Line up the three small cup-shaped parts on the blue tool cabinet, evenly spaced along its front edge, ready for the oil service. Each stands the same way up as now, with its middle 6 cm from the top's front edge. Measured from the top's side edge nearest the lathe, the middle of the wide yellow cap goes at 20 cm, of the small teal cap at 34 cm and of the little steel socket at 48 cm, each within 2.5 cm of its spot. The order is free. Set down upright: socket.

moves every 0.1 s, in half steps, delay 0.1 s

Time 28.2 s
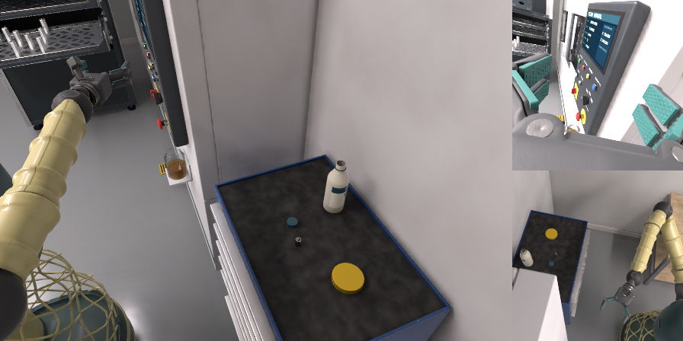C543 R394619487502507600600503498112e405616310

hold
R510506494500502500500
R530516482499504502500
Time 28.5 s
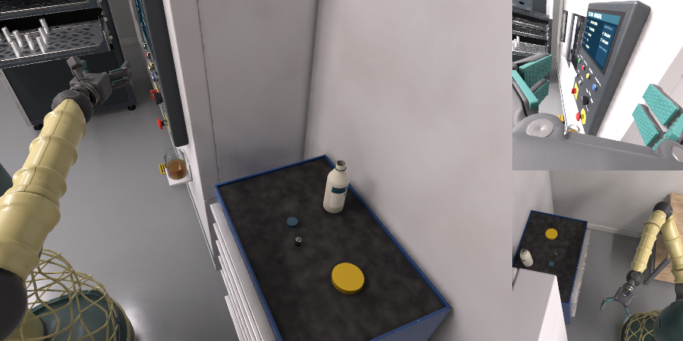C543 R394619487502507600600503498112e405616310

R553528467496508503500
R571536456495512504500
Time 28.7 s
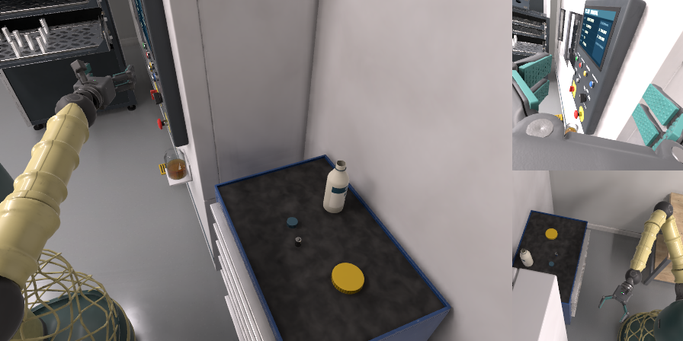C543 R398621484504508600600504496112e404617308

R578542451495516504500
R583546449494518503500
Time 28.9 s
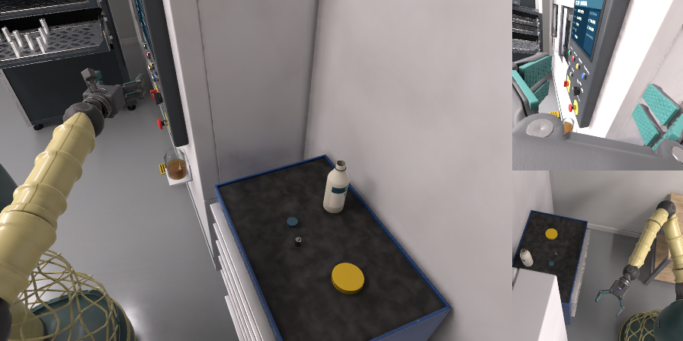C543 R406625479508509599599505491112e402618303

R586546448493518505500
R583544449492520507500
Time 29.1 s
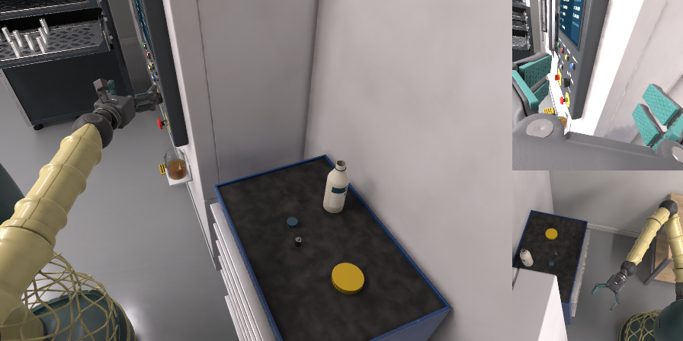C543 R416631473515512598599507484112e399620298

R582546451492522507500
R582546451492524507500
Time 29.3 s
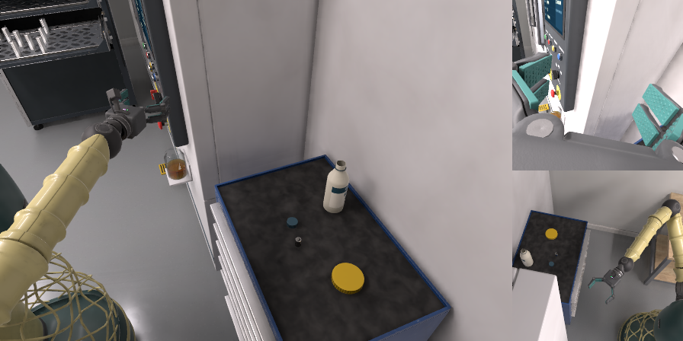C543 R425635468521515597597509477112e396621294

R583546449490526506500
R584546447490526506500
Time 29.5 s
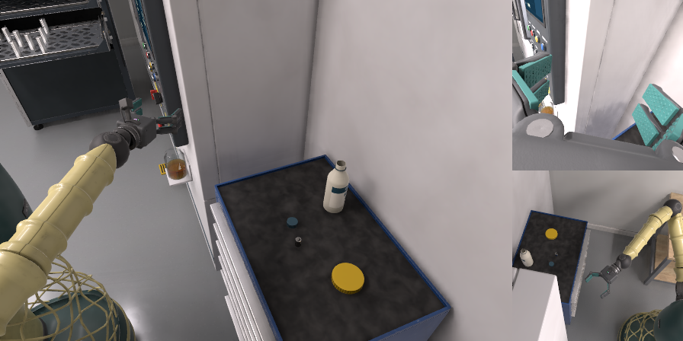C543 R432639464527517595595510471112e394622291

R583546449492526507500
R583546449491528509500
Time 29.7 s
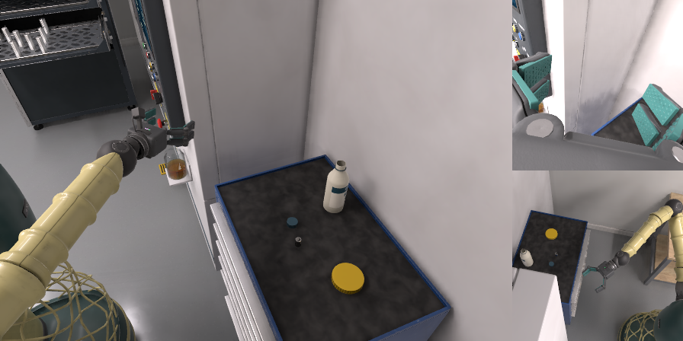C543 R443646456537522590591511460112e393624288

R583548449489528508500
R583546449489528508500
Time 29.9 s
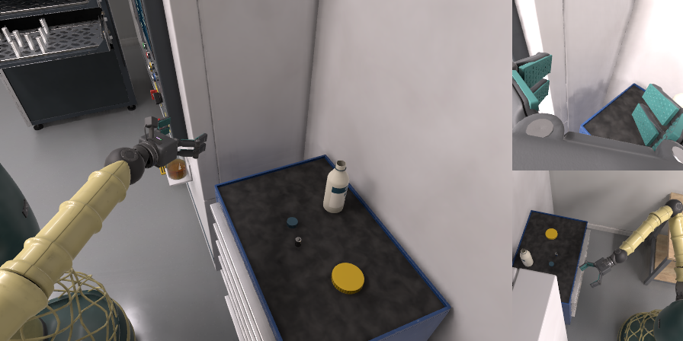C543 R453651450546526585586513450112e392626286

R582546448489530508500
R583548449491530509500
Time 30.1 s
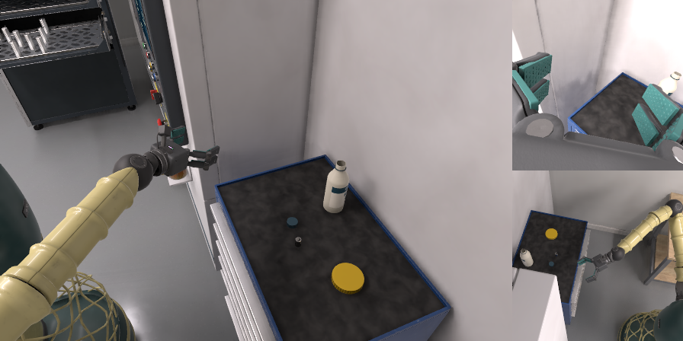C543 R462656445553530579580513441112e392627286

R583548449491530509500
R583548449489530508500
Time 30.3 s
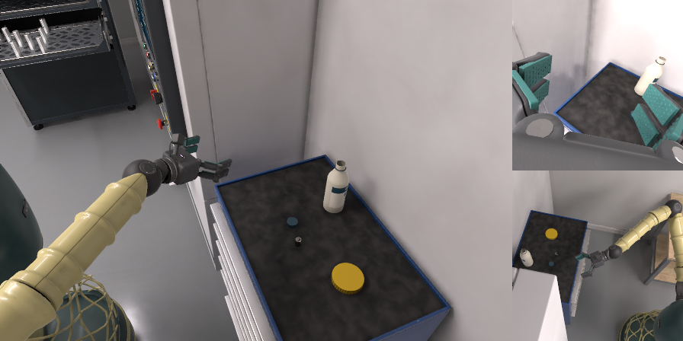C543 R471662439560535572573514433112e393628285

R581546450489528508500
R581546450489528508500
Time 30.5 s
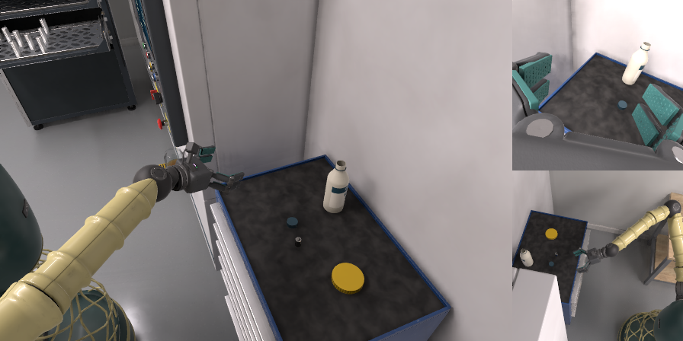C543 R480667433566539564565513425112e394629286

R582548448489530508500
R583548449492530507500
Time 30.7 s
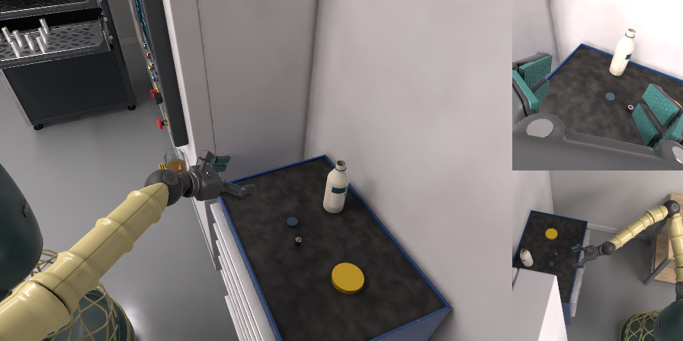C543 R489672427571544556557512418112e395629288

R582548451492528507500
R581548450490526506500
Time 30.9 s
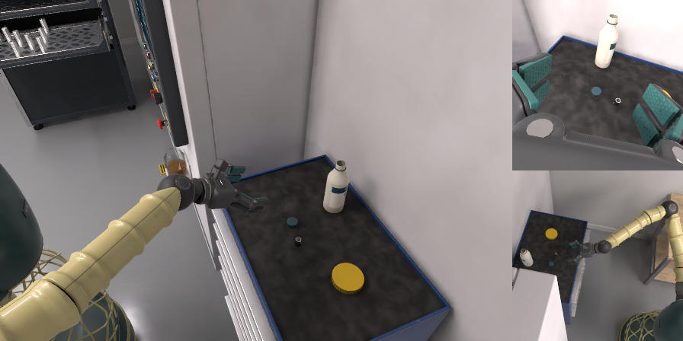C543 R498678422575547547547511413112e397629290

R579548449490526506500
R581546450492526507500
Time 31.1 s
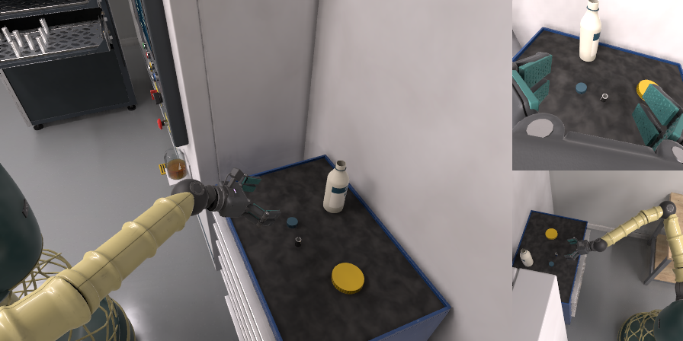C543 R507683416578551538539509408112e400629293

R581548450492524507500
R581550450493524505500
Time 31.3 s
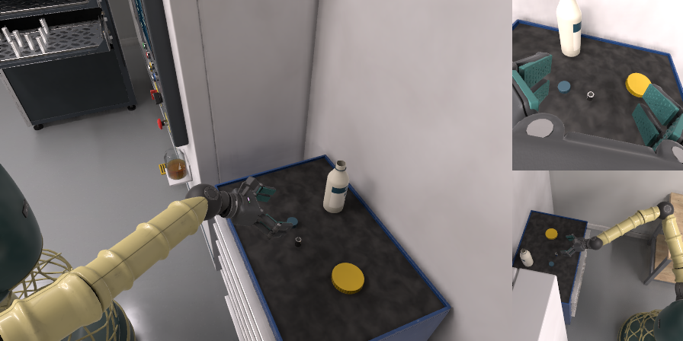C543 R516689410579554529530507405112e403629296

R580550451493522505500
R580548451493520505500
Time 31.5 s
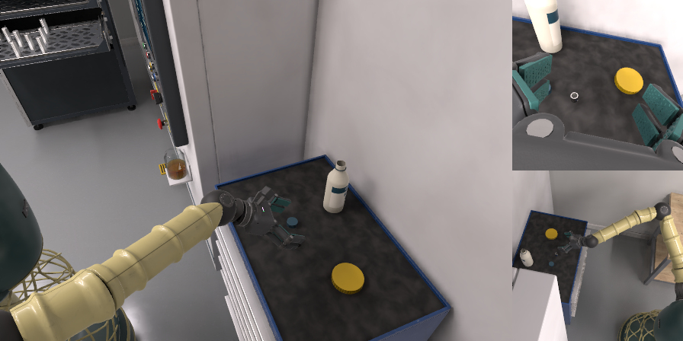C543 R525694404580556521522505403112e406629300

R579550453494518503500
R578552451494518503500
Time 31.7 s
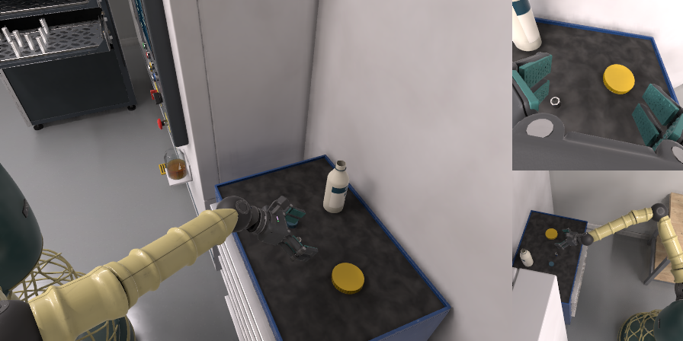C543 R534700399580558514515503401112e409630304

R577550452495514504500
R576550454496510503500
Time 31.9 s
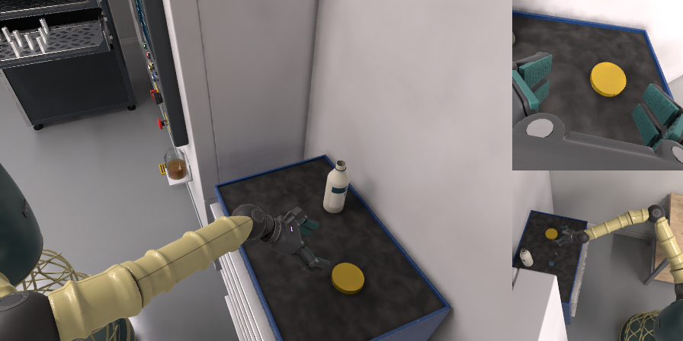C543 R542706393579560508509501400112e413632308

R565544462
R549534471
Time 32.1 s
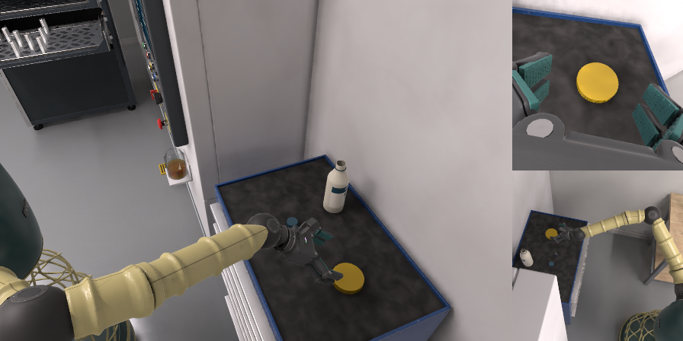C543 R550712388579561505506500400112e416634312

R528518485
R511504497
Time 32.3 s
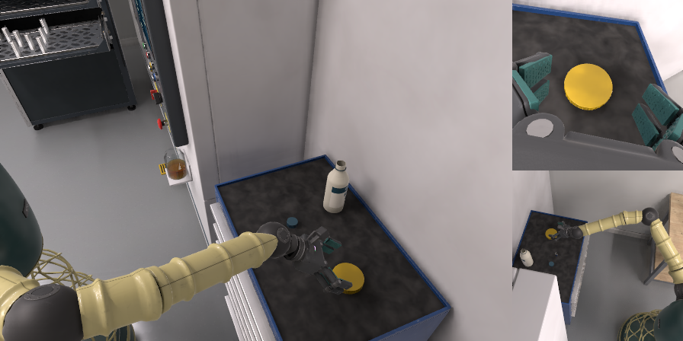C543 R555715385579561505506500400112e418637314

hold
hold
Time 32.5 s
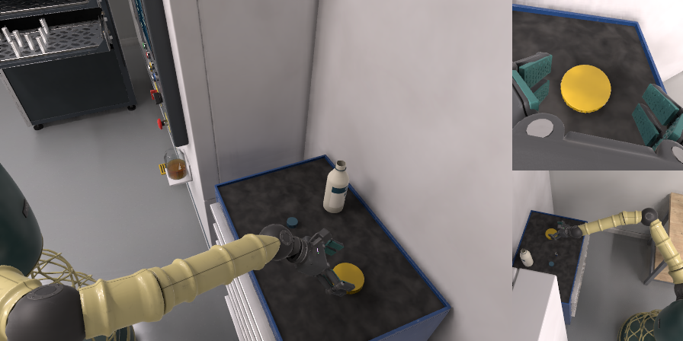C543 R556715384579561505506500400112e419638315

R498498504500502500500
hold
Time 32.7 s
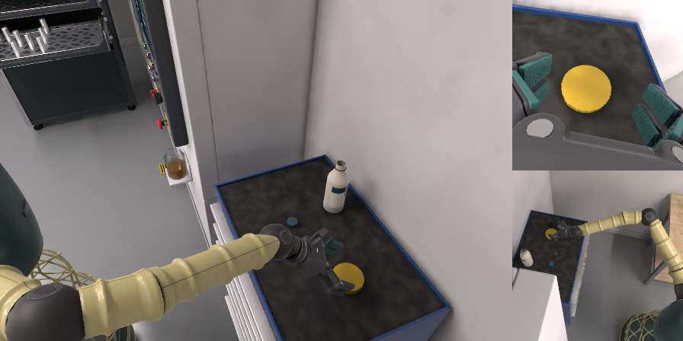C543 R556715384579561505506500400112e419638315

R503500504
R513508509
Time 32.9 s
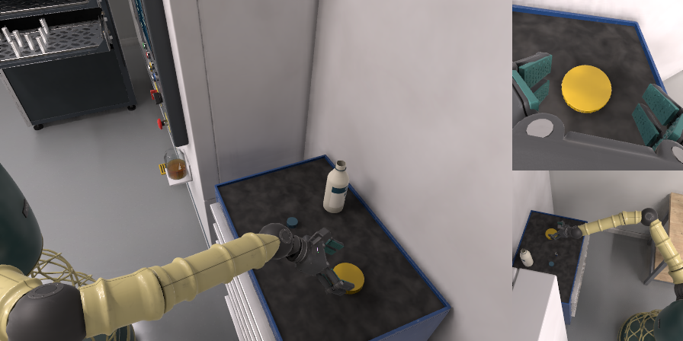C543 R556715385579561504505500400112e419638315

R524516515
R528526515
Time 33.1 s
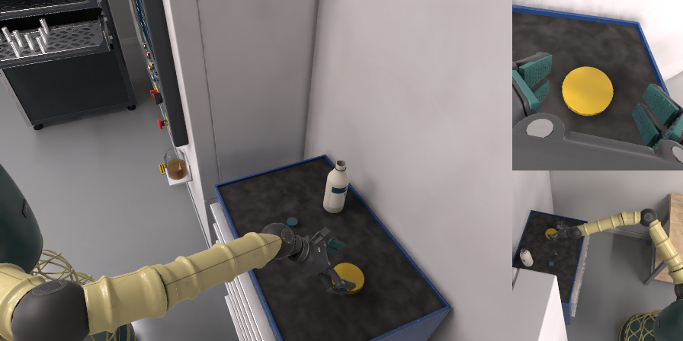C543 R558717386579561504505500400112e420638317

R526534511
R520534504
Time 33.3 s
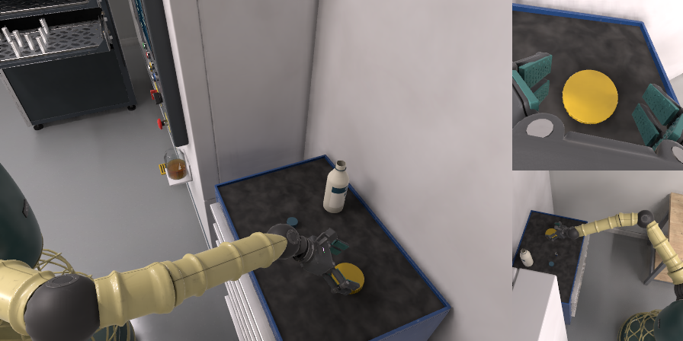C543 R561720387579561504505500400112e422640320

R515530501
R512522504
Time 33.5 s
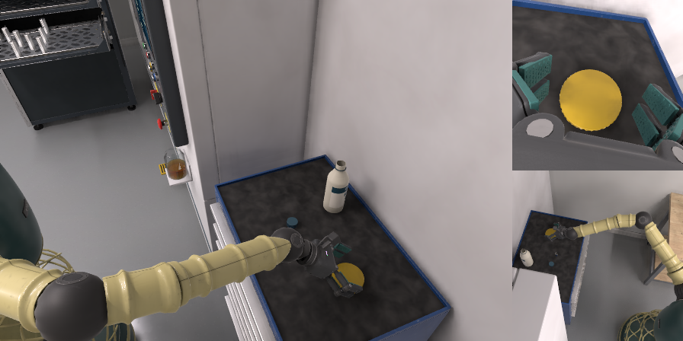C543 R563724387579561504505500400112e424642323

R508514502
R502506501
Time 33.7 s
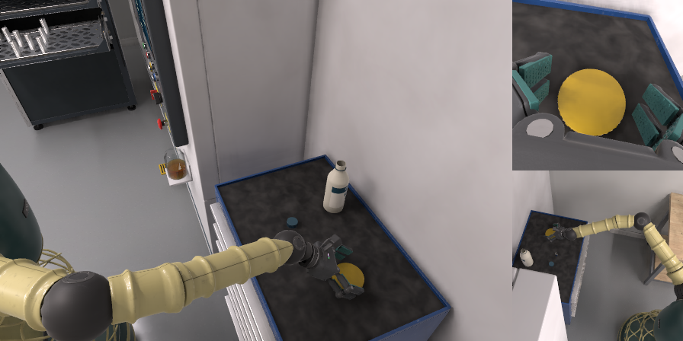C543 R564726387579561504505500400112e425644324

hold
hold
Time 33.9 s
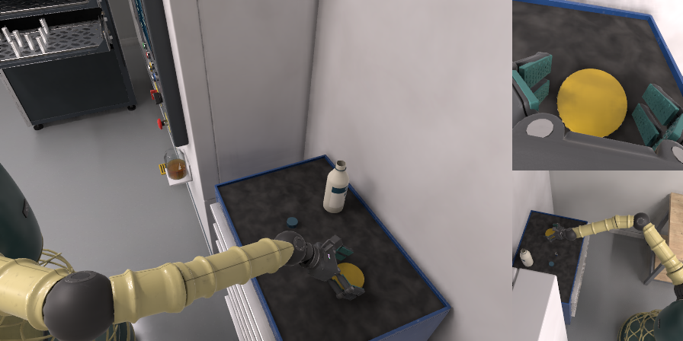C543 R565727387579561504505500400112e425645324

R499498502500500500465
hold
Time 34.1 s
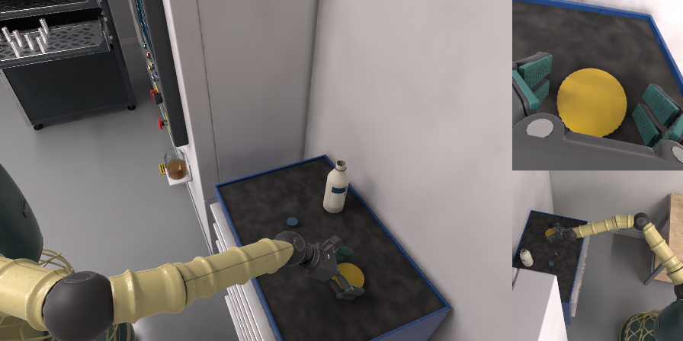C543 R565727387579561504505500400112e425645324

hold
hold
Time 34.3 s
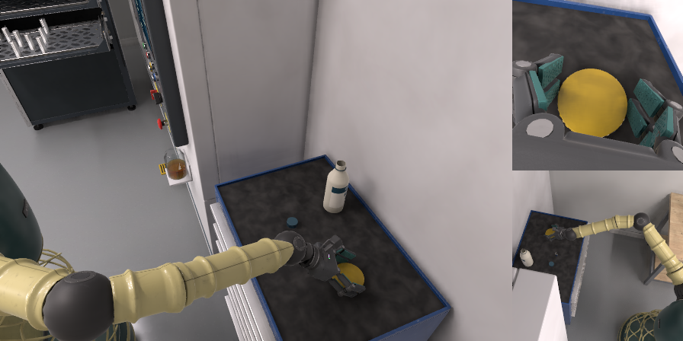C543 R565727388579561504505500400088e425645324

R500500500
hold
R499496502
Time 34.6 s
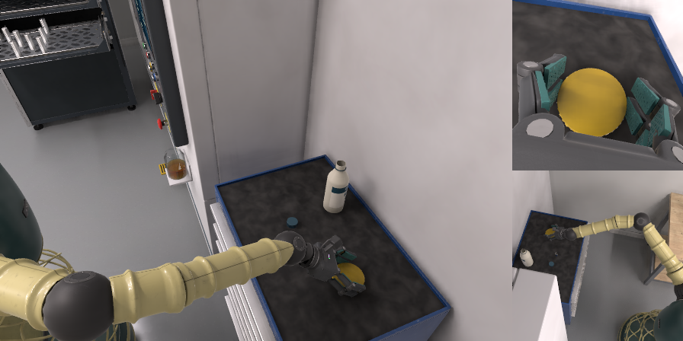C543 R565727387579561504505500400087e425645324

R499482502
R499464502
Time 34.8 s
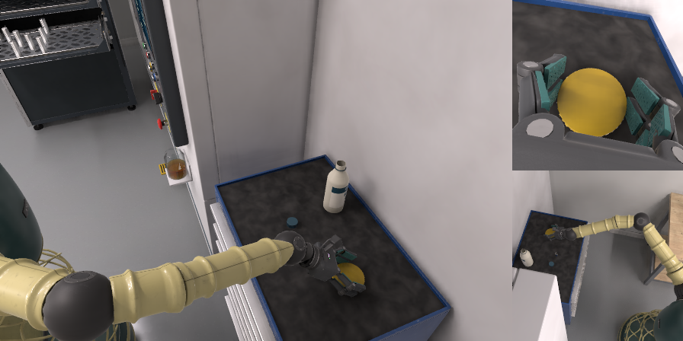C543 R565727387579561504505500400087e425645324

R496450503
R494446503
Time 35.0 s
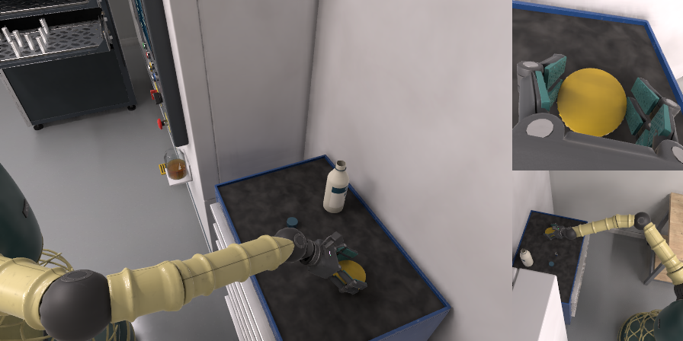C543 R565722388579561504505500400087e425643324

R490454506
R489466508
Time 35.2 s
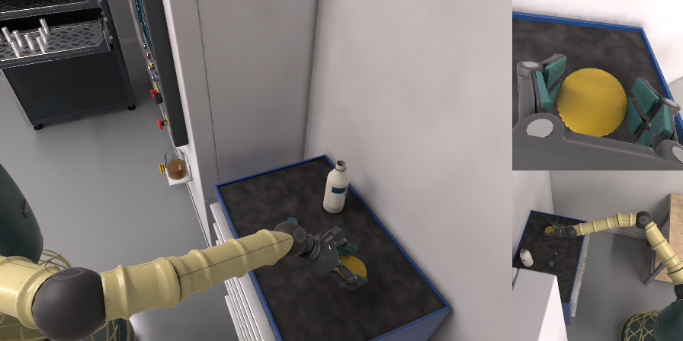C543 R564716388579561504505500400087e424640323

R495482506
hold
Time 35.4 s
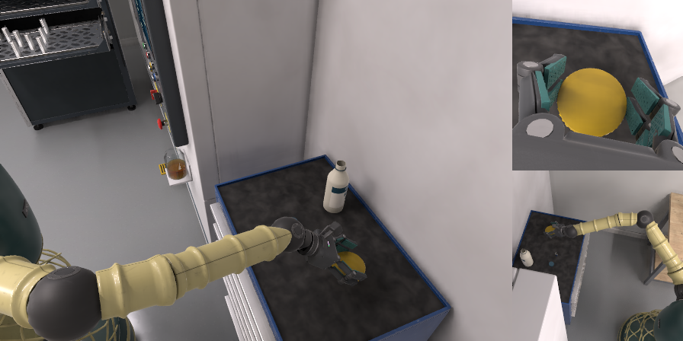C543 R563713389579561504505500400087e423638323

R499498502
hold
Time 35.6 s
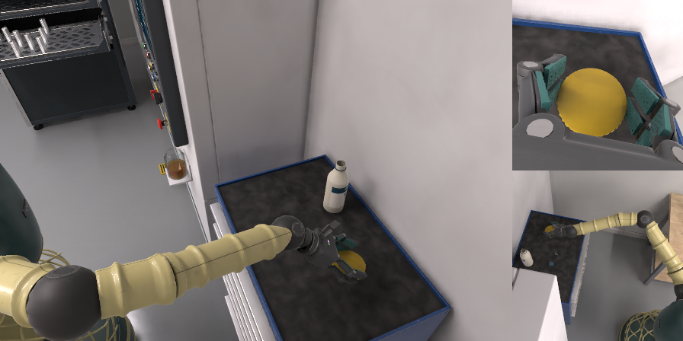C543 R563713389579561504505500400087e423638323

hold
hold
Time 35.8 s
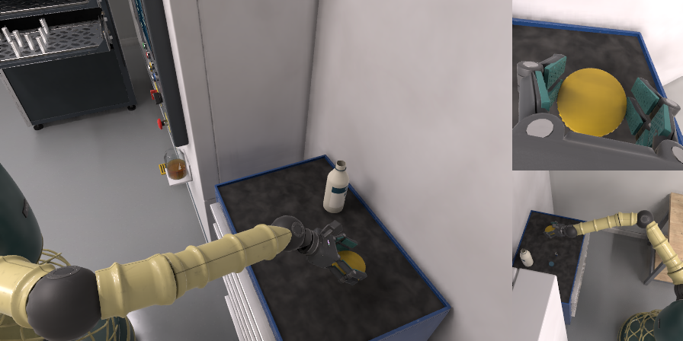C543 R563713389579561504505500400087e423638323

R499498502
hold
R499496502
hold
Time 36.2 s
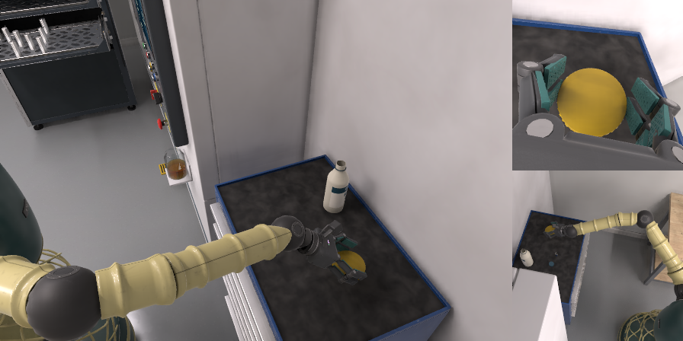C543 R563713389579561504505500400087e423638323

hold
R495498504
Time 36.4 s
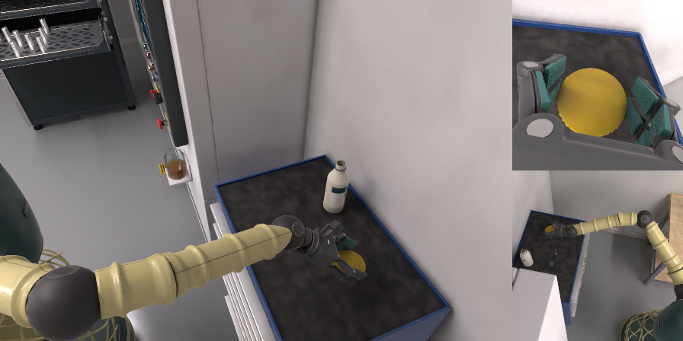C543 R563713389579561504505500400087e423638323

R481498515500498500500
R463498528500496500500
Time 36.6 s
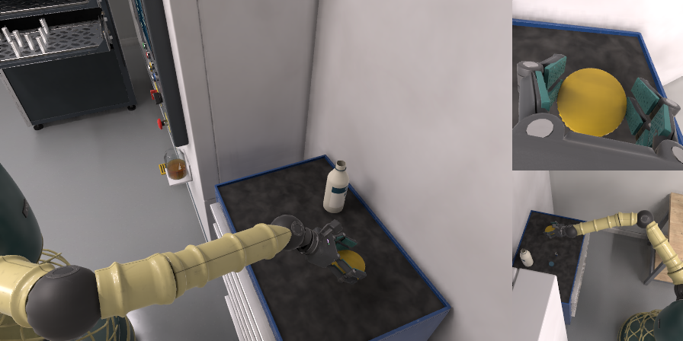C543 R563713389579561504505500400087e422638323

R441496544498494499500
R426496556500492500500
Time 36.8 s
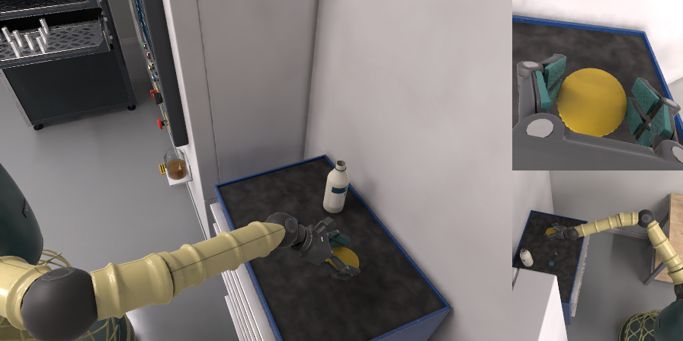C543 R558713393579561506507500400087e422637321

R420496562500488500500
R417498563500486500500
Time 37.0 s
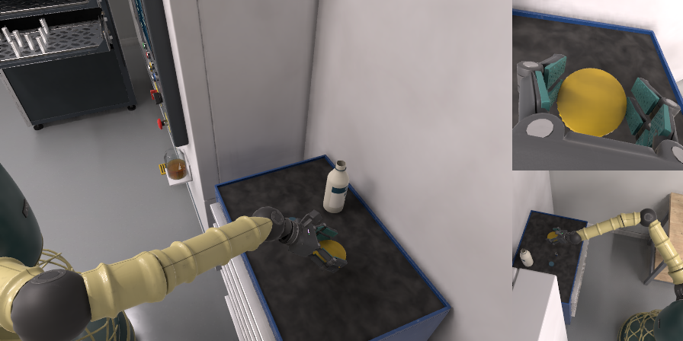C543 R549712399579560508510500401087e420635319

R417498563500486500500
R419500564499486502500
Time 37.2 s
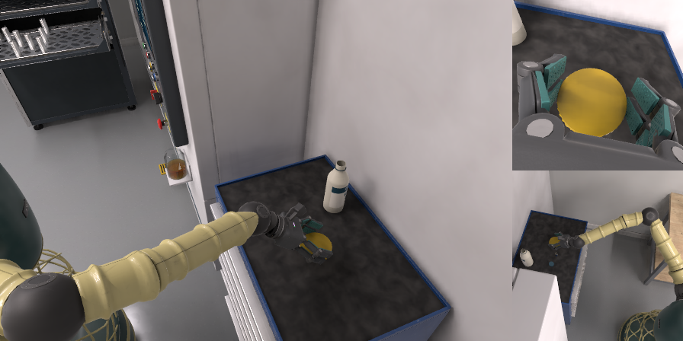C543 R542712404579560511514500401087e418634317

R419500564499486502500
R416500565502486501500
